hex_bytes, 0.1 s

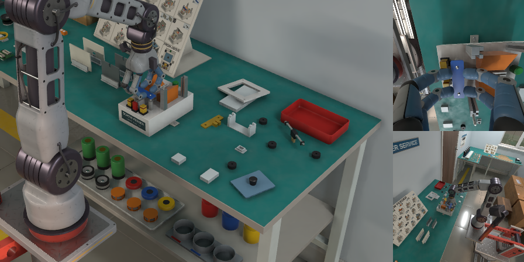R -133 997 1529, 0 100 0, 67 0 74, 17, tips 18 -17 130, 18 15 130, -18 16 130, -18 -16 130. Base. Camera 1100, 1 59 80, 100 -2 0

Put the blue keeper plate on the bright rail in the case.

80080080D800800800FC9800800800800800800800800800800800800800800800
